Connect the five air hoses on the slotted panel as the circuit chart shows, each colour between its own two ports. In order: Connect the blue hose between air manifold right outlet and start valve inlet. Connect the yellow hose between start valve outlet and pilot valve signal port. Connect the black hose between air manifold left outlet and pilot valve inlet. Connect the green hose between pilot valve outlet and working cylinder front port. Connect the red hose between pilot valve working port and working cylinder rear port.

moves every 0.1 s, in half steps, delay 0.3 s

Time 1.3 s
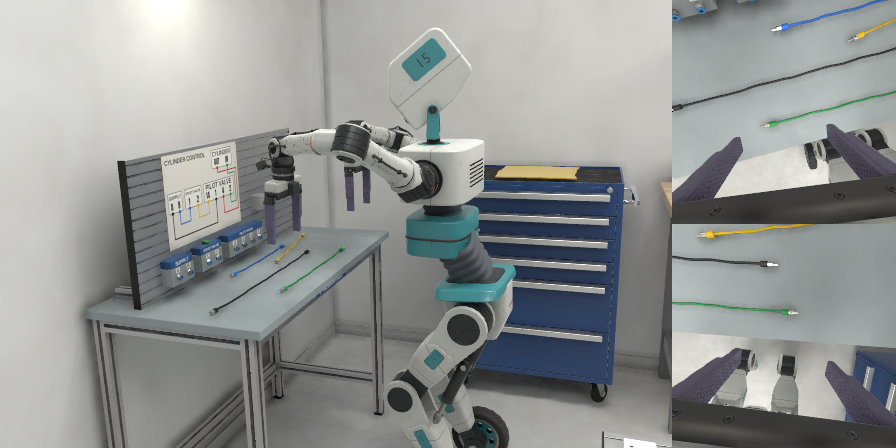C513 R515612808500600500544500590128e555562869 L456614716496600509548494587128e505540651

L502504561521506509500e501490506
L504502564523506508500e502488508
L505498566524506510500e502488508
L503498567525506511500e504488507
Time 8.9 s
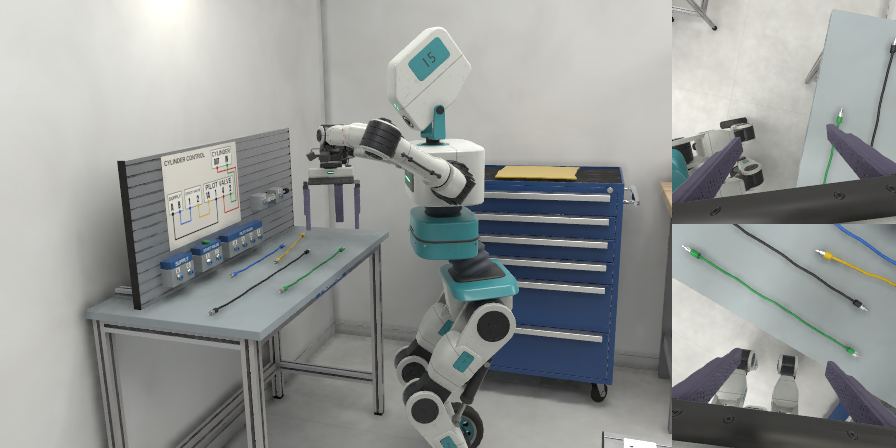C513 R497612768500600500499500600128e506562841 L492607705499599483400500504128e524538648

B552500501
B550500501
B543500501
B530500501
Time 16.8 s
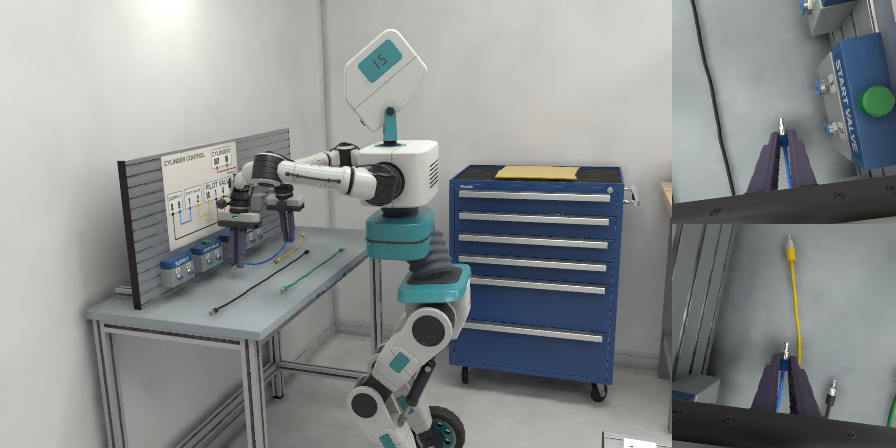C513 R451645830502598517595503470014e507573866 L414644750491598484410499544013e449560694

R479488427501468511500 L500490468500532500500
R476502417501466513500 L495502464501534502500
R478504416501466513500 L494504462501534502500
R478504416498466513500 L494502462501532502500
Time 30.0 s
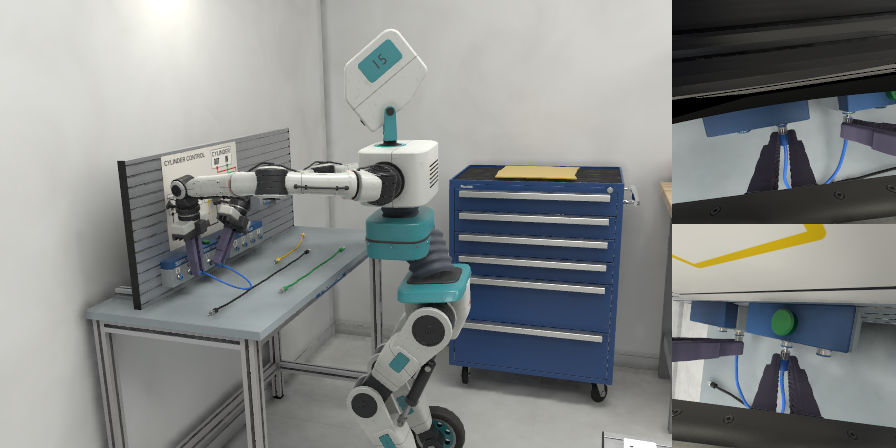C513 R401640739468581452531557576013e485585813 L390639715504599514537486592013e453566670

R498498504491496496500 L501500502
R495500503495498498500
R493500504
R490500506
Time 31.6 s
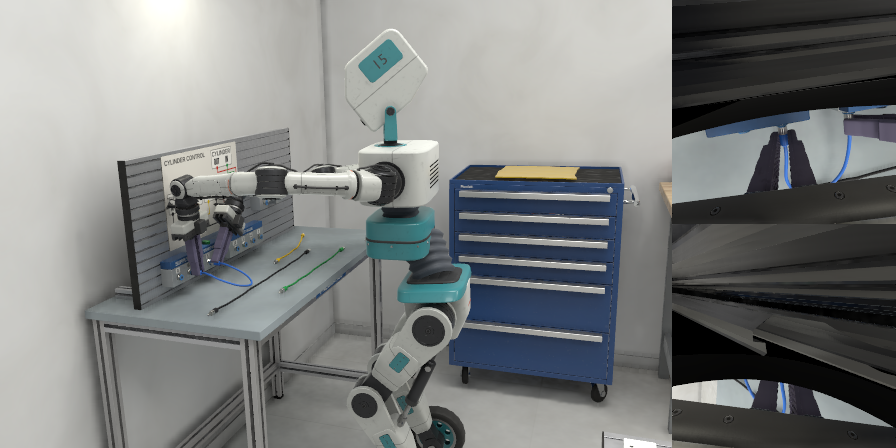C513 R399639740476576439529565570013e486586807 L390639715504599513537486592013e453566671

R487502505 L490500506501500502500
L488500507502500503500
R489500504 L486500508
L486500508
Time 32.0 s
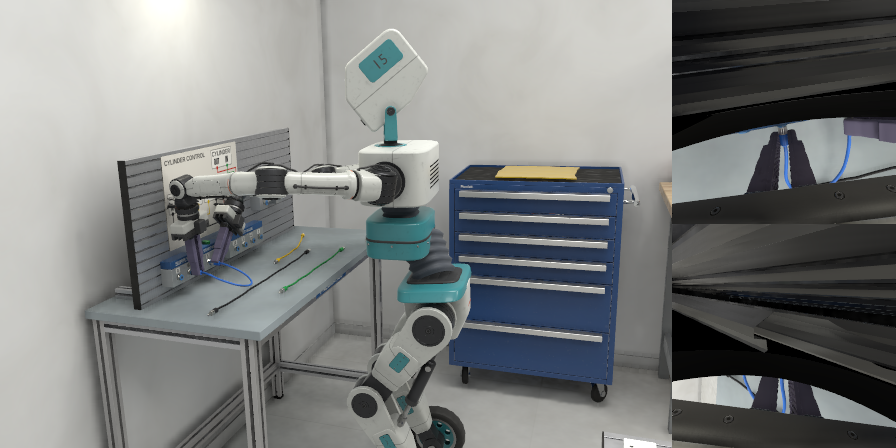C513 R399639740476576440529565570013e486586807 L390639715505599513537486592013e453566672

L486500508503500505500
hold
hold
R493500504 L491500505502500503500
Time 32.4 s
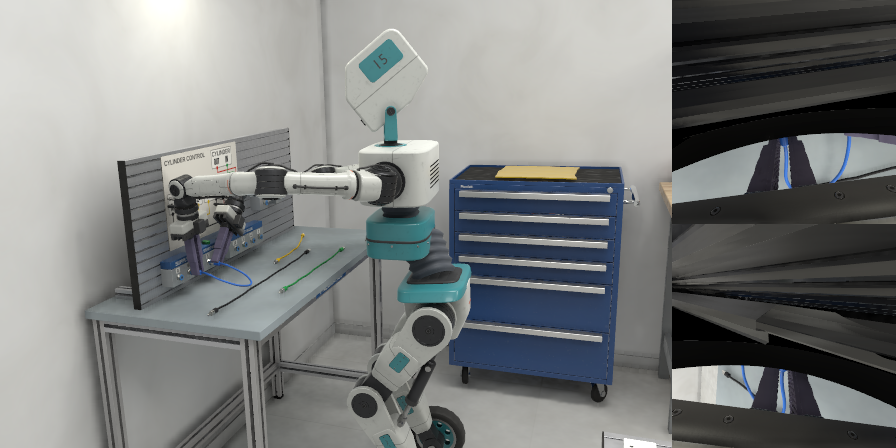C513 R399639740475576440529565570013e486586808 L390639715505599513537486592013e452566672

R498500501 L498500504501500502500
R501500502 L501500502
R504500500 L505500502
hold
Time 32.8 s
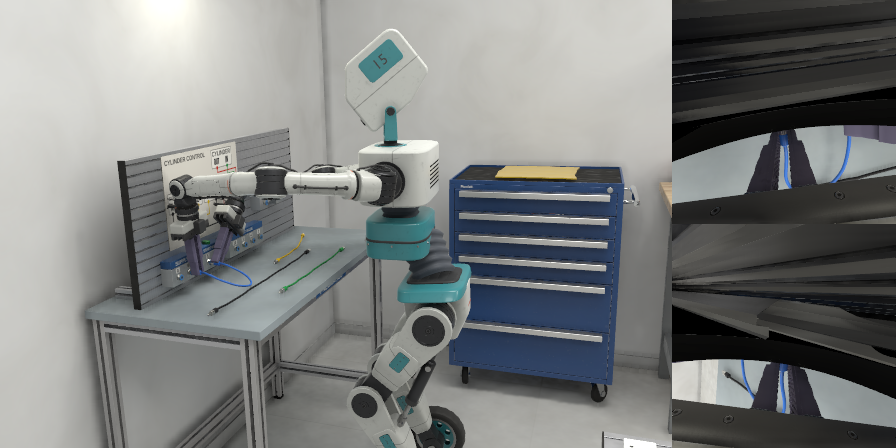C513 R399639740475576440528565570013e486587809 L390639715505599513537486592013e452566672

hold
R503500501500500500515 L504500502501502497515
L503500501
R503502501 L504500502
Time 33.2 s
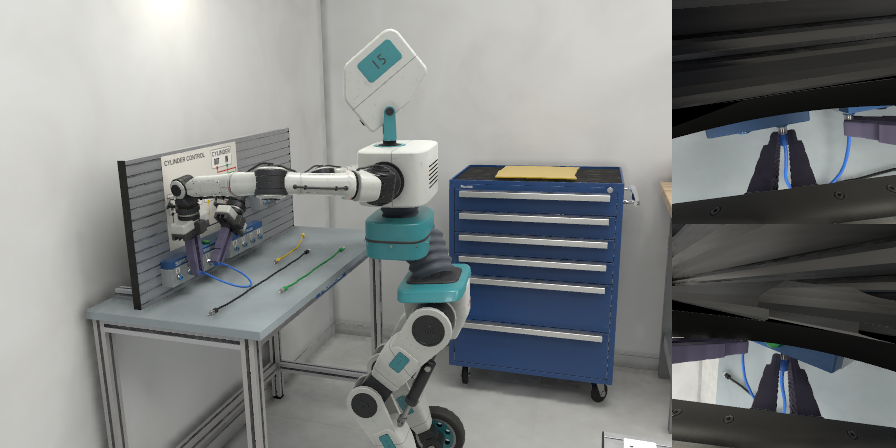C513 R399639740473575440528566570013e486588812 L390639715504599513537486592013e453566670

hold
hold
R500500500
hold
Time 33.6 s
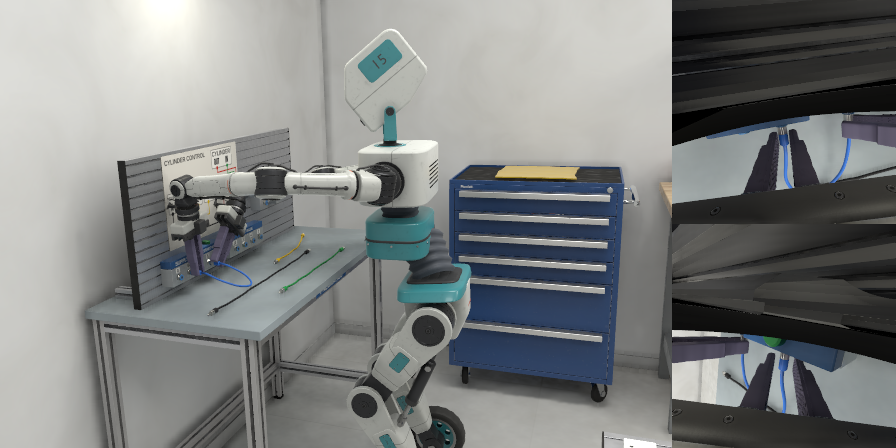C513 R400639740473575440528566570028e486588812 L390639716505599514538486592027e453566671

hold
R500500500
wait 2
R509484516502502499500 L502478499500498500500
R519472533502504499500 L507458501498492501500
R531478551504510500500 L525452511499482503500
R545492559508518498500 L542460522499472503500
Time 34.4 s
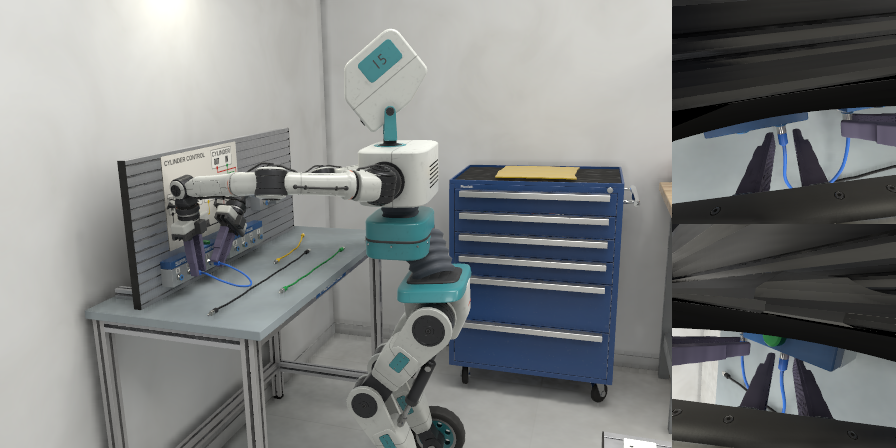C513 R400639740473576440529566570028e486588812 L391639716505599514537486592028e453566671

R554498563510522497500 L549466530498466504500e523466468
R555500568510522497500 L549472534498464504500
R552502576510524494500 L548480540498464504500
R550502584510526494500 L543490544498464501503
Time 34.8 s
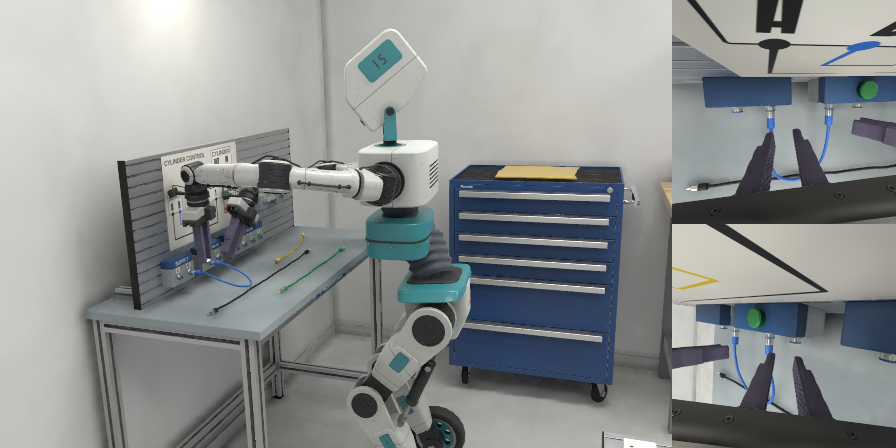C513 R408635751468578447536562570028e488586831 L397629719500599513522487597028e456561665

R548502592512528493500 L538500552498462501500
R545502601512528493500 L536510555497464502500
R543504604511530491500 L534514556497464502500
R543504604513530490497 L534516559497464502500e487482542
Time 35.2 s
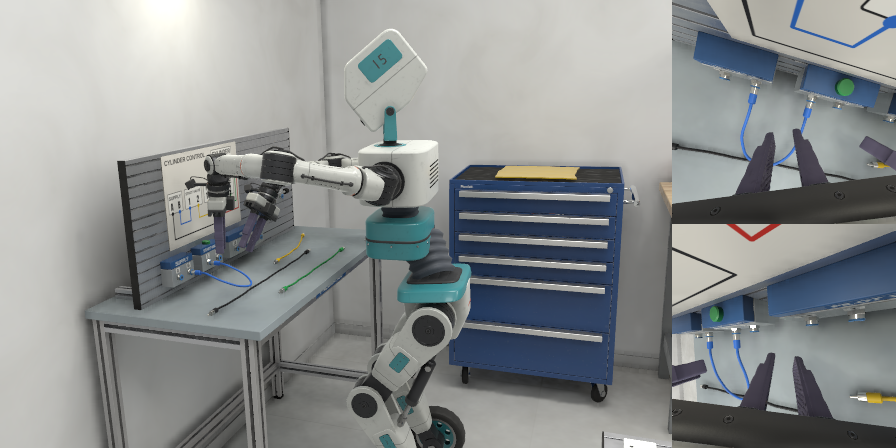C513 R420635769461583460551555565028e495582850 L407625728494599510495490599028e459555662

R543504604513530490500 L534516559497464502500e486480549
R544502606513530490500 L534516559497464502500
R544504606512530489500 L534514559497464502500
R544504606510530490500 L534516559497464502500
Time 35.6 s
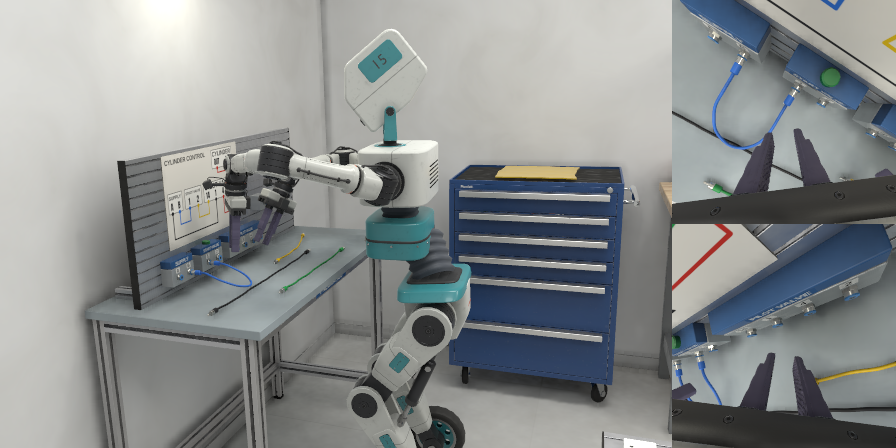C513 R431636791459588477568547556028e505578864 L415629740490599504468493594031e457552670

R544502606509530488500 L534516559497464502500
R543502604509530488500 L534516556497464499500
R543504604509530488500 L534516556497466499500
R543504604509530488500 L534518559496466500503e498494574
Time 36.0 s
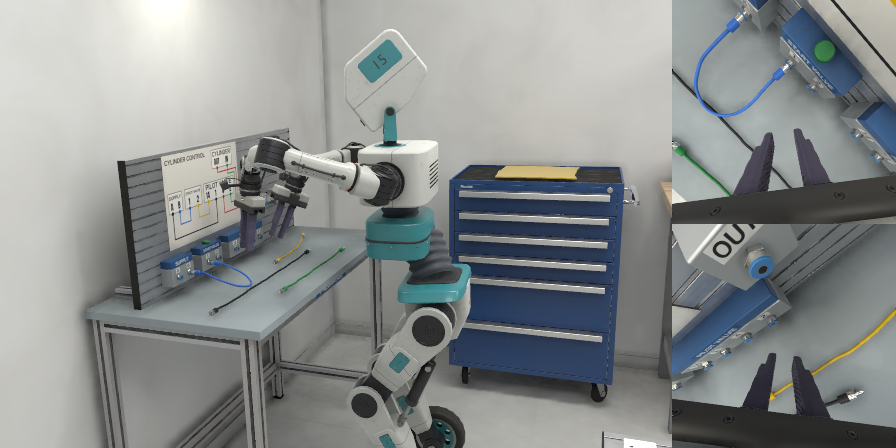C513 R441637814462592493583538542025e516575874 L423632753487599498443494582031e454549683

R543502604508528486497 L532516560496464500500
R545502603508528486500e548490524 L534514559497464499500
R542504603507530487497e546492520 L533516557497466499500
R540506599507528487500e541494516 L532518556496468500500
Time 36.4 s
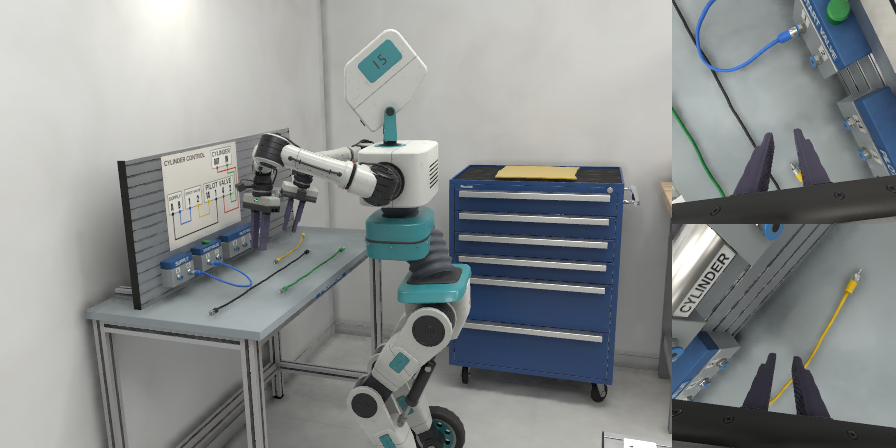C513 R452637837470595506593528523025e527574881 L431636766489599491423497564031e453548699

R529516592505524488500 L529524550497472499500
R515522583504520491500 L525528544497476499500
R503526567502514492500 L519530533499482498500
R498526549502508495500 L514526524500488500500
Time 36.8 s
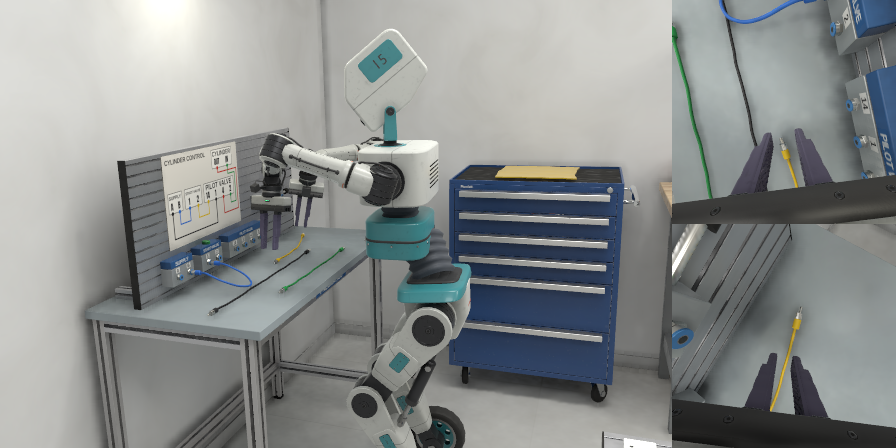C513 R461638857481597515598519506022e538572886 L438639777492599486410499545034e454550716

R497516527502504499500 L507516512
hold
R498500501
L500500500500500500500
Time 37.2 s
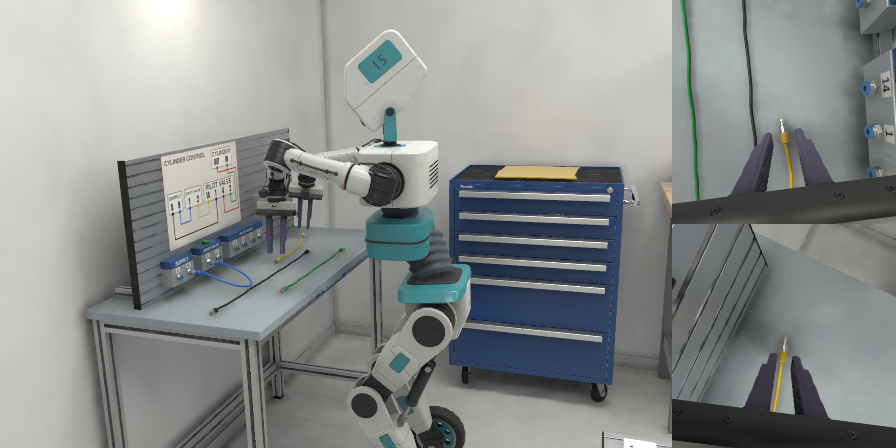C513 R463644873489598518599513494022e541574886 L443646785495598483405500530034e456555726

hold
L500500500
hold
hold
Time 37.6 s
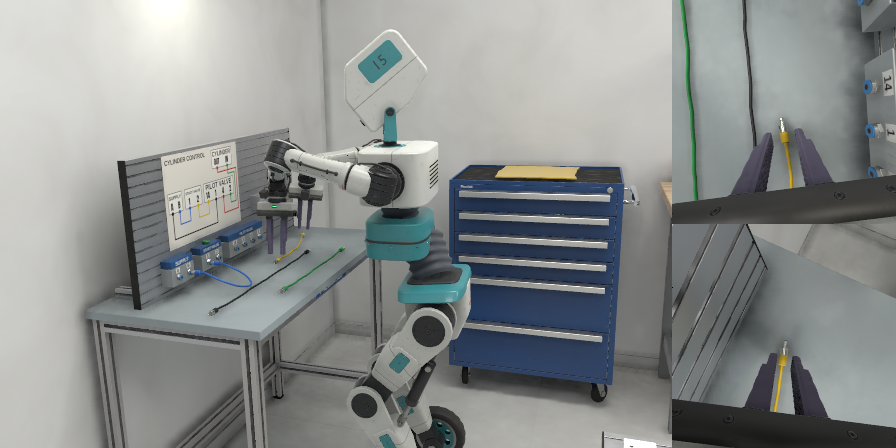C513 R462644873488598518599513494022e541575886 L443646785495598483405500530034e456555726

R499498498
hold
R499500498
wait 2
R498518501500502500500 L500514500500496500500
R496534500 L498528501500492500500
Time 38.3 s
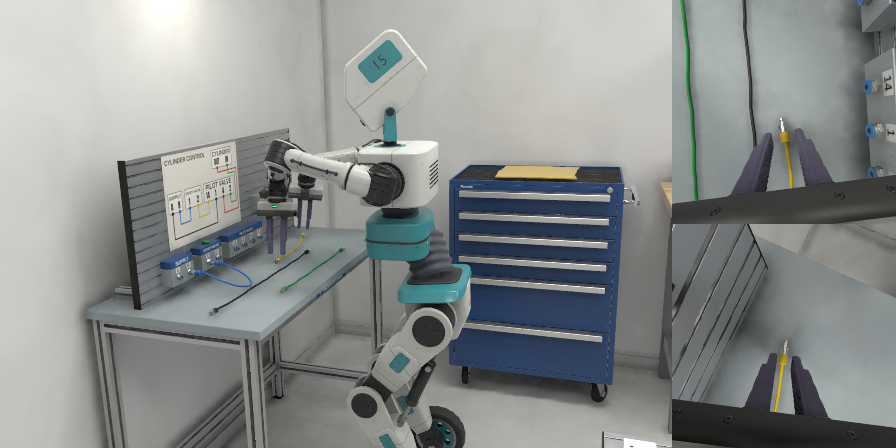C513 R462644873488598518599513494022e541575886 L443646785495598483405500530034e456555726

R496536500 L498530501500494500500
R497528499501502497500 L500522500
R504518500500502491500 L500514500
R512508500498500485500 L500508500
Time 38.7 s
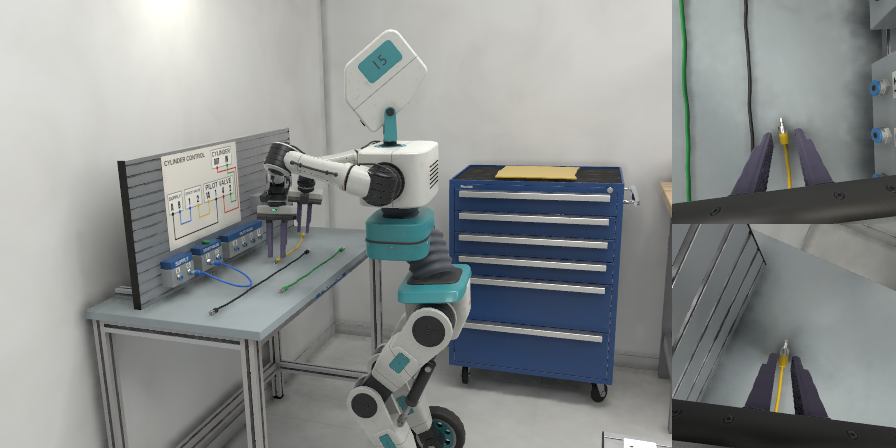C513 R461649873488598518599513493022e540576886 L442650785495598483404500527034e456557727

R516504500500500484500 L500504500
R518504499501500486500 L500504500
R511502499500500491500
hold
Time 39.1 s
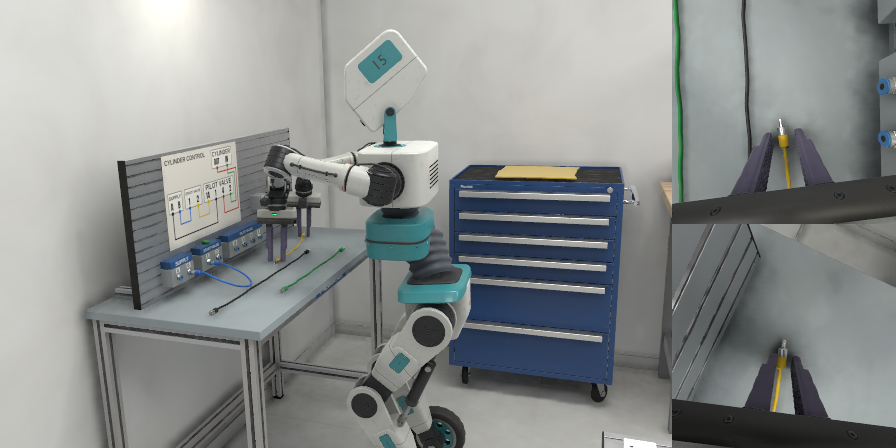C513 R462652873495598518600507493022e537577885 L442652785495598483404500527034e456559727

hold
R500500500500500500478 L500500500500498500466
hold
hold
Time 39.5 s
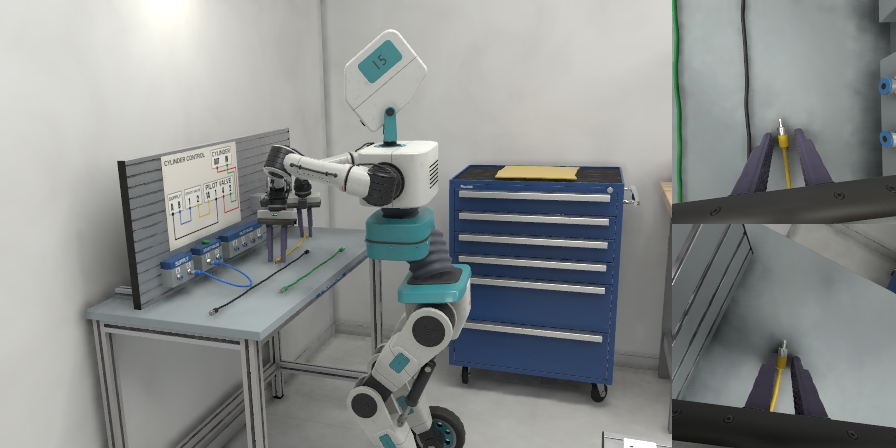C513 R465653872502598517600500493022e535577884 L442653785495598483404500527034e456560727

hold
hold
hold
hold
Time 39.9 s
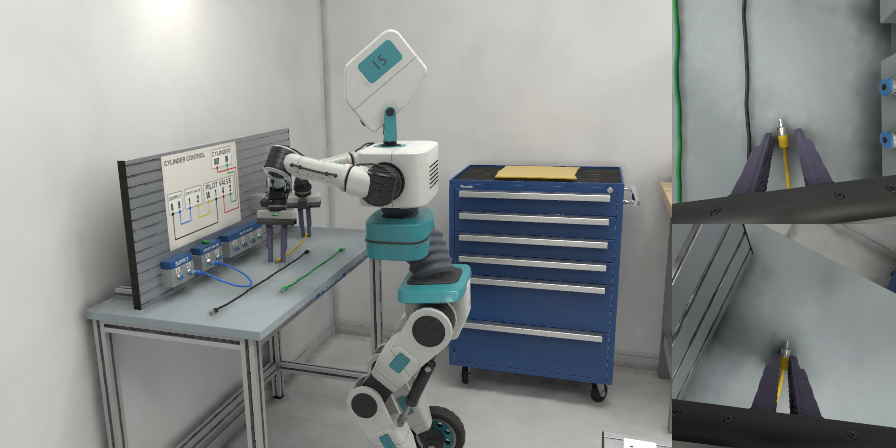C513 R465653872502598517600500493013e534577884 L442653785495598483403500526028e456560727

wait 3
R499500503
hold
R501502502
hold
hold
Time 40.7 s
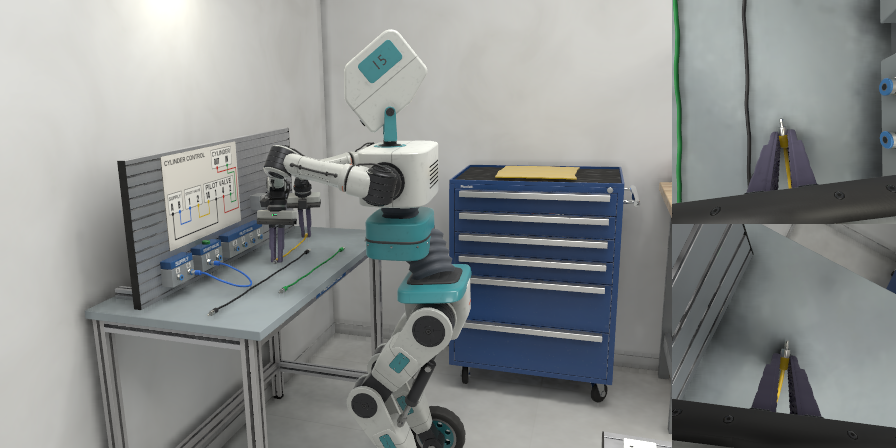C513 R465653873502598517600500493013e534577884 L442653785495598483403500526013e456560727

R503478494500496500500 L501478506501506502500
R503454485501490502500 L501452511502514503500
R499436470500486504500 L500436509501520506500
R498432455499482503500 L498434504501524506500
R490438441499478503500e484472493 L492440491502530508500e506452474
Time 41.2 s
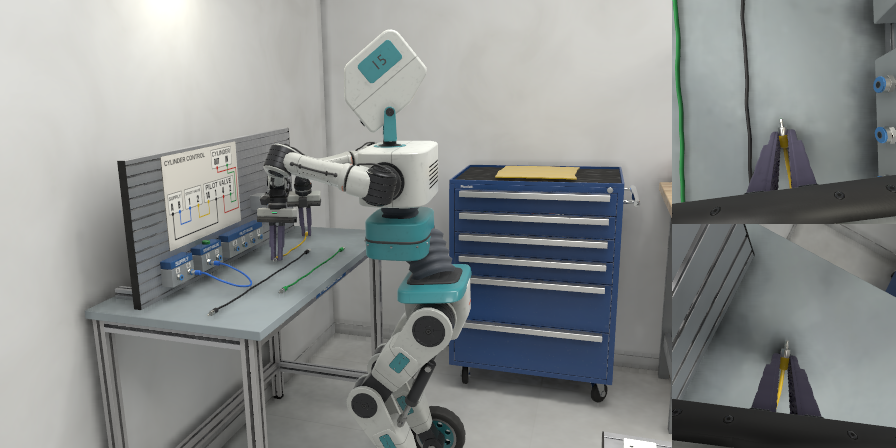C513 R465651872501598517600500494013e535577885 L442651786495598483404499528013e456559727

R485450433500474504500e478474489 L486448476502534508500
R482456427500474504500 L483454470504534507500
R481458426498474505500 L483458470504534507500
R481460426498474505500 L484462468505534509500
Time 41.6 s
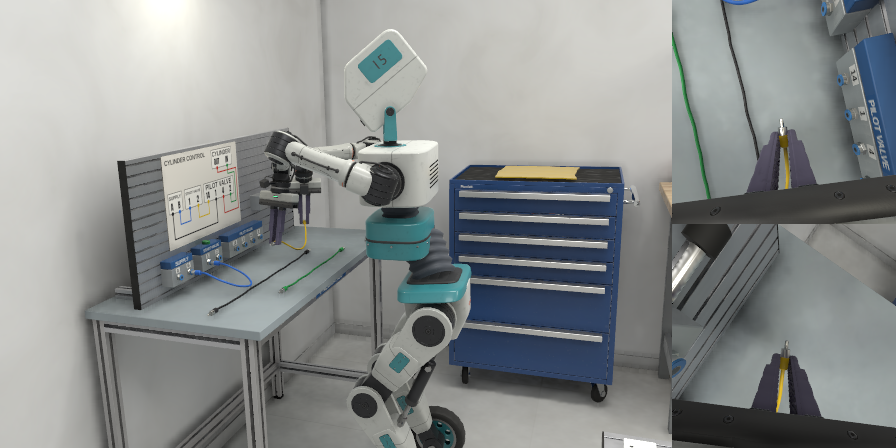C513 R463636861495598518599503510013e534571884 L441636785485598488413493548013e457549723

R480466424498474505500 L484466468507534508500
R477474423498474505500 L481472467506534506500
R475480423498474505500 L481480467506534506500
R472486422498474504500 L481486467507534508500
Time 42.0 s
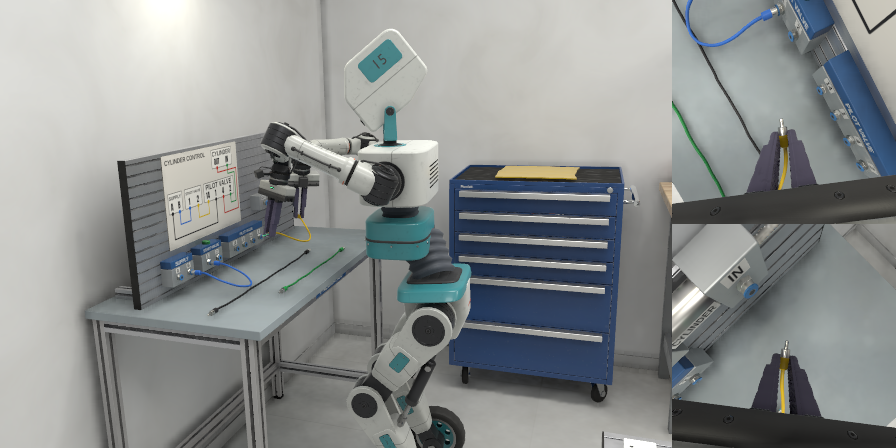C513 R459627845487598516595508530013e528567881 L437627779477597497429485569013e456542710

R471490420496474505500e458490466 L482490464508534507500
R470496418496476505500e460490465 L481496462507534505500
R470498418497474506500 L481498462509532504500
R470500418497474506500 L482500464508532502500
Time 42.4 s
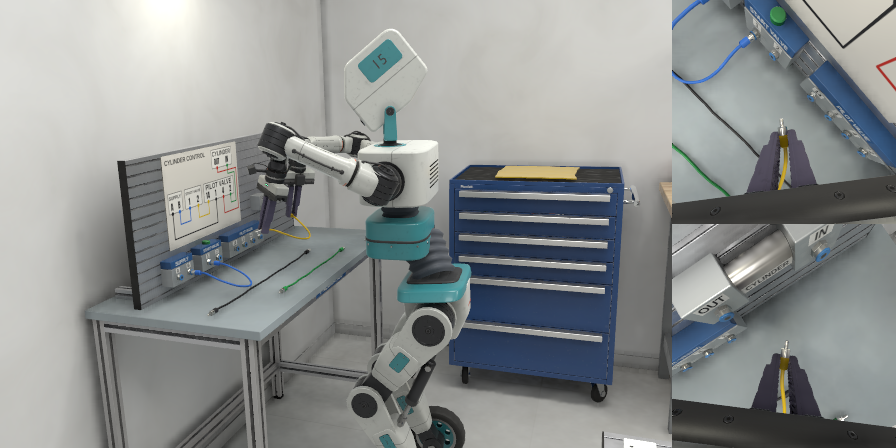C513 R453623828481598511587511548013e518565875 L433622771472596509451478584013e456541694

R470502418496474505500 L480502465508534502500
R468504419496474505500 L480504465509534504500
R468506419496474505500 L482508464509534504500e519530432
R472514422496474505500 L482514464510534501500e520534438
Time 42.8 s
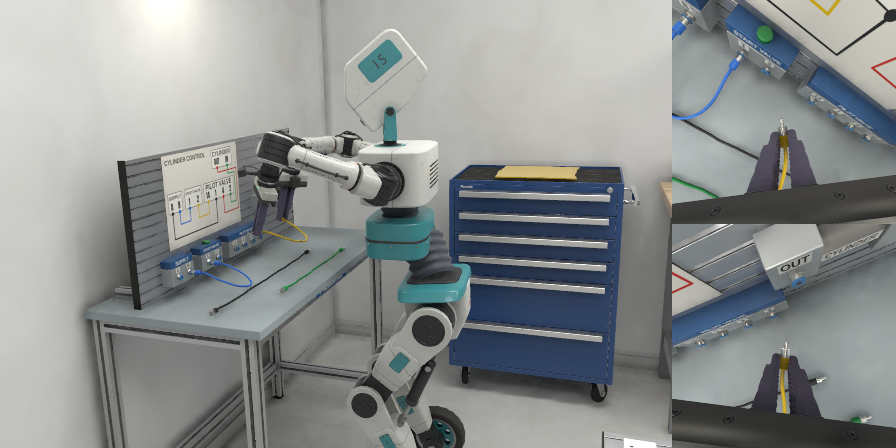C513 R446622812476597506577515562013e509564867 L429622764473594521472471591013e457545676

R472522426494474506500 L481522467509536500500e517544444
R472534431494476506500 L482534469510536501500e514546455
R473542432496476505500 L483542470510534501500
R472548435495474503500 L482548471509534500500
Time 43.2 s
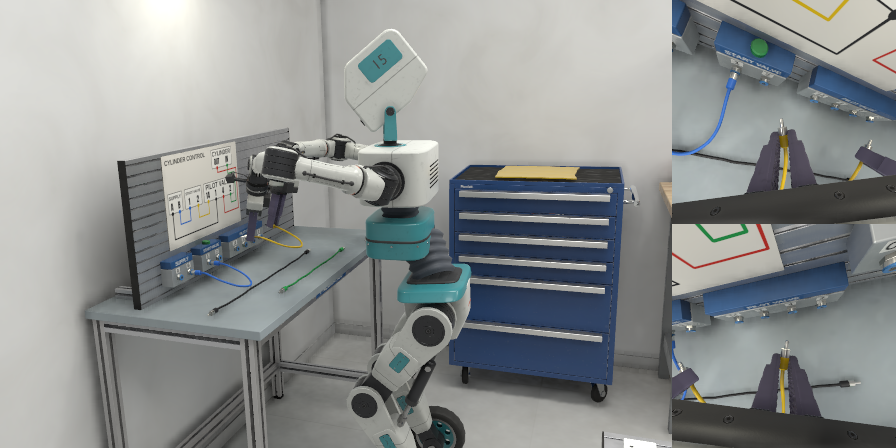C513 R438625792473596497560519577013e500566857 L424625755480591536500463593013e460553661

R469548442495476503500 L478548478509532500500
R461538467496482505500 L467538491506524499500
R455526493498488504500 L458526503504514500500
R455516509498494501500 L459516512503508501500
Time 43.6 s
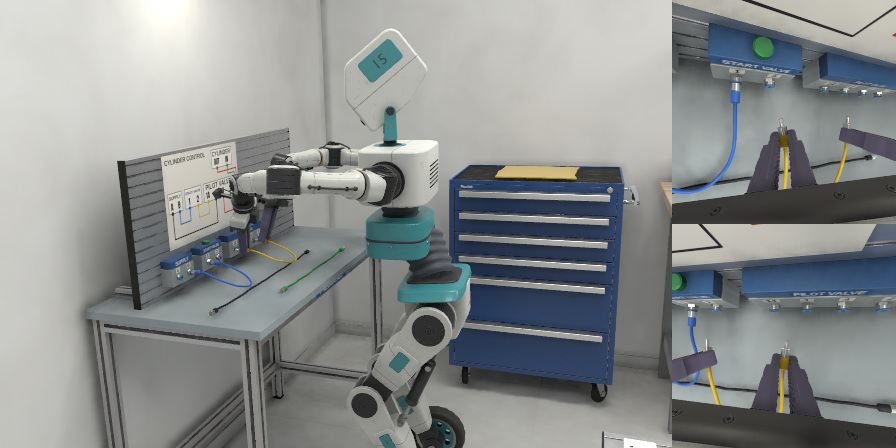C513 R432634777472595488544523587013e494571848 L420634749492588547524456587013e462563653

R463508512 L464510514
R479502507 L479504507
hold
hold
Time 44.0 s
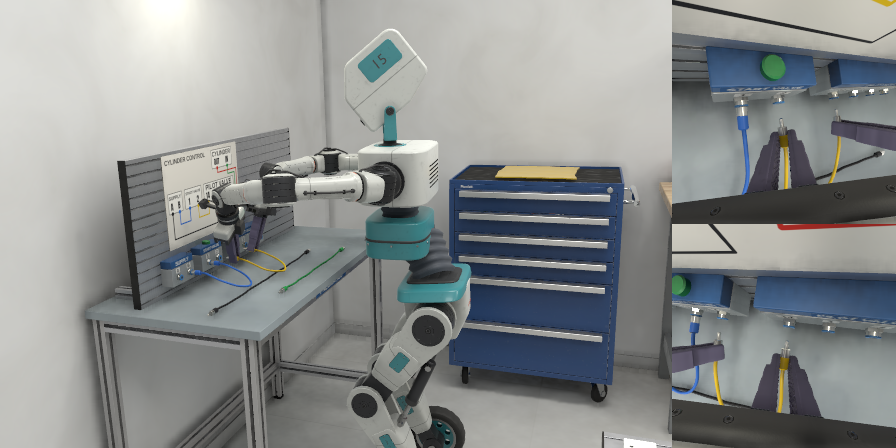C513 R422640776472595485537525590013e491576843 L412640750498586550533453582013e459569657

hold
L498500501
R498498501 L497498502500502500500
R494498501 L495498503
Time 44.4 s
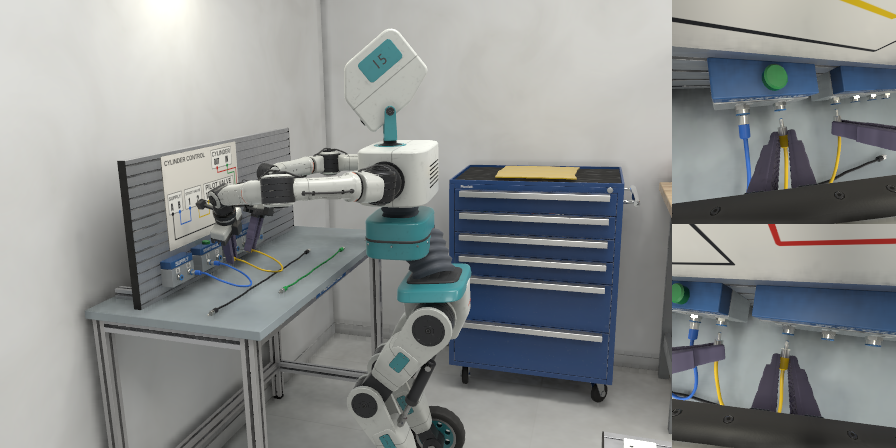C513 R420640777471595485537525590013e491577842 L410640751497586550533453582013e458569659

R494500501 L493500504
R495500503 L491500505
R493500504 L491500505
R490500503 L490500503
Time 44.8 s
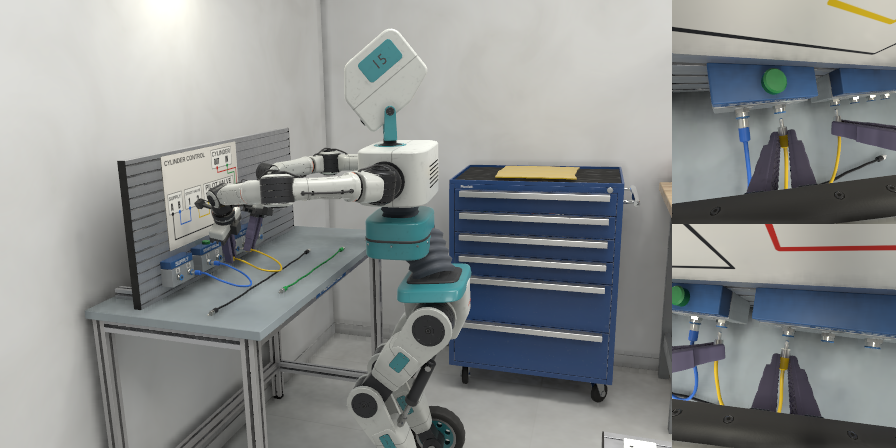C513 R420640777472595485537525590013e491576842 L409640751498586550533453582013e458569660

R490500503 L489500504
R489500504 L489498504
R487500505 L487498505
R485500506 L485498506
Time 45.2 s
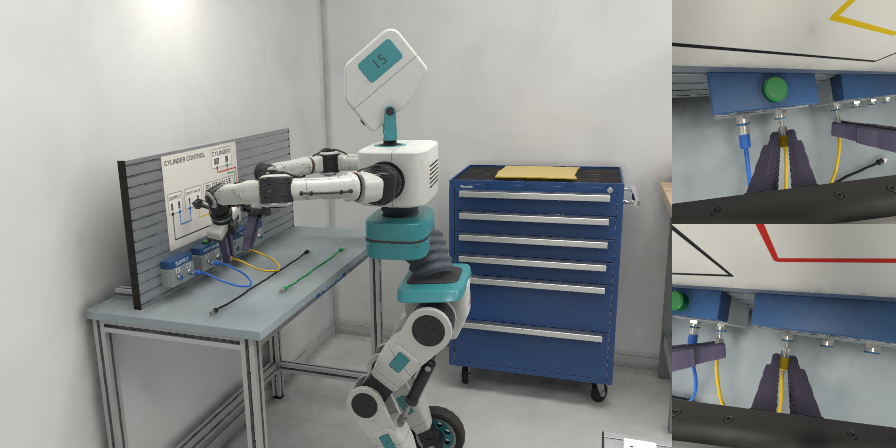C513 R418640778472595485537525590013e490577841 L407640752498587550533453582013e457570661

R483500507 L483498507
R483500507 L483498507
R479500507499500503500 L480498509
R475500509 L475498509e493496513
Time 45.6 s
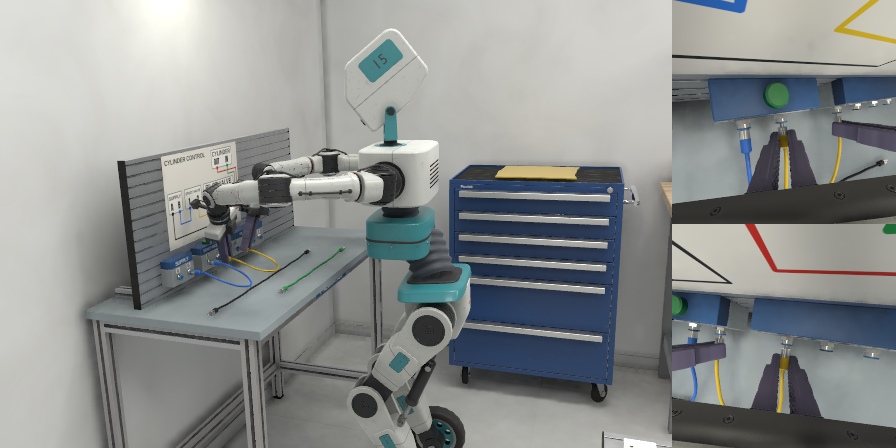C513 R417640778473595484537525590013e490577840 L406640753499587550533453582013e456570663

R472500511 L472498511e495492512
R469502511 L472498511e496498509
L476498511
R475502509
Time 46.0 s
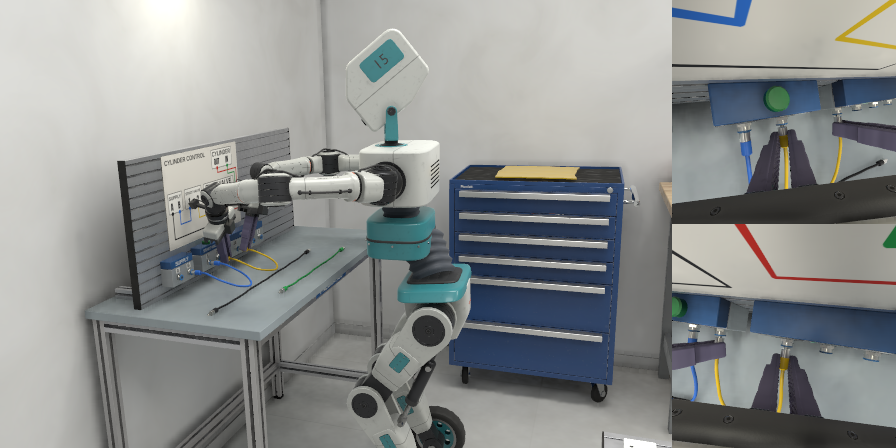C513 R416640779474595484536525590013e490577839 L405640753500587549533454582013e455570665

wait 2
R483502507500502504500 L483498507504498502500
R490500503499500503500 L490500503503500501500
R497500502 L497500502
R500500500498500501500 L500500500500500500500
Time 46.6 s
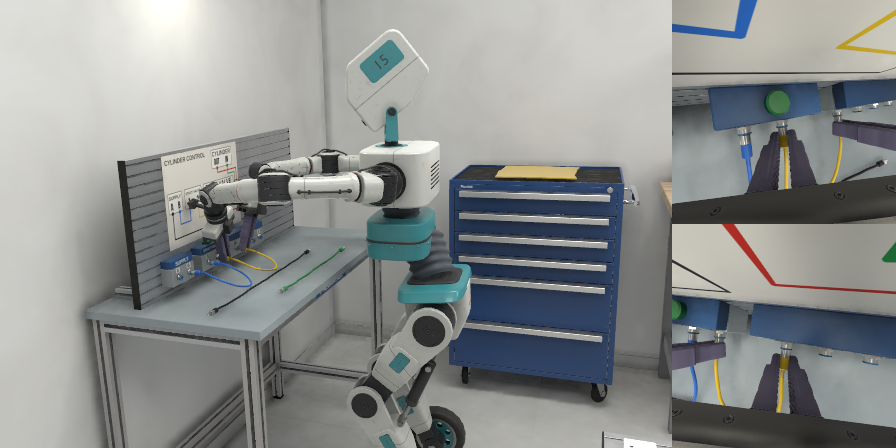C513 R416640779475595484536525590013e489577838 L405640753501587549533454582013e454570667

R503500501 L500500500
hold
L500500500
hold
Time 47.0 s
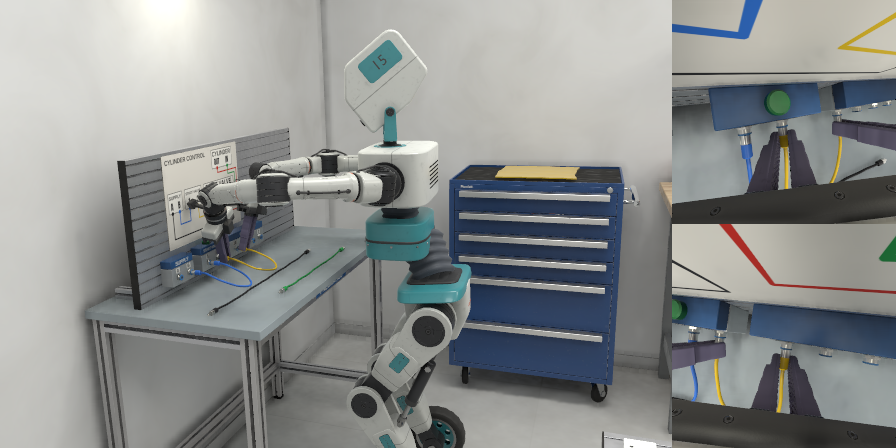C513 R416640779474595483536526590013e490577840 L405640753501587549533453582013e454570666

hold
hold
L502500499
L503500498
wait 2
R500500500502500499515 L501500497500500500515
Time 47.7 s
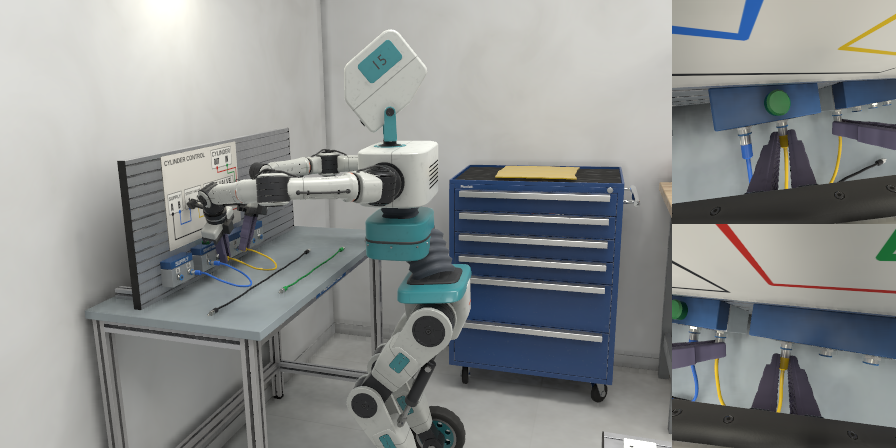C513 R416640779474595482536526590013e490577840 L405640753501587549533453582013e455570666

hold
hold
hold
hold
hold
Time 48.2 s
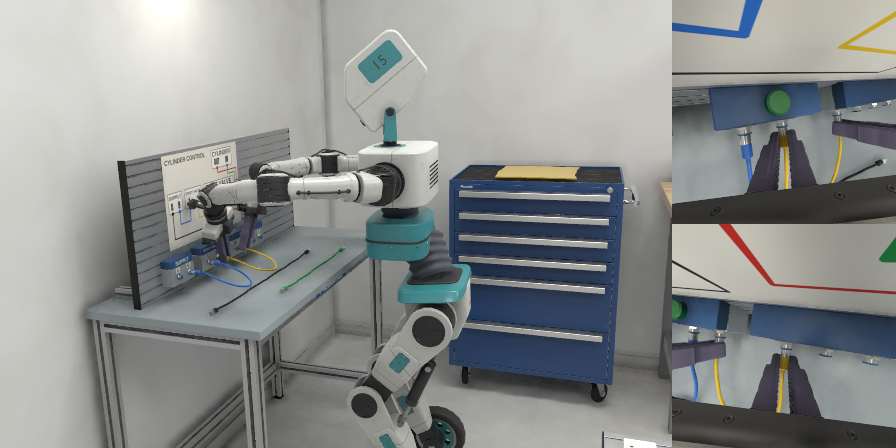C513 R416640779474595483536526590013e490577839 L405640753501587550534453582013e455570665

hold
R500500500
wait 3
L498500501
hold
L499500503
hold
L500500500
